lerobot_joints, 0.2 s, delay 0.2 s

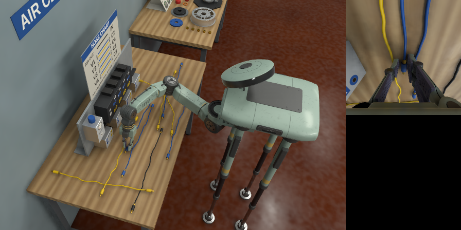R joints 29 96 -78 102 102 -89 -15, 688 236 22, 1 21 -98, -100 2 0, 20. Torso joints 579. Base. Camera 216 1169 1528, 15 -63 -76, -96 -28 4
{"j1.pos": 29.2, "j2.pos": 96.4, "j3.pos": -78.3, "j4.pos": 101.6, "j5.pos": 101.6, "j6.pos": -88.5, "j7.pos": -14.8, "grip.pos": 17, "t1.pos": 579.0, "forward.pos": 0.0, "left.pos": 0.0, "turn_left.pos": 0.0}

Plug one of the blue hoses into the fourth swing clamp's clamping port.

{"j1.pos": 29.2, "j2.pos": 96.2, "j3.pos": -78.5, "j4.pos": 101.6, "j5.pos": 101.4, "j6.pos": -88.4, "j7.pos": -14.8, "grip.pos": 0, "t1.pos": 578.8, "forward.pos": 0.2, "left.pos": 0.0, "turn_left.pos": 0.0}
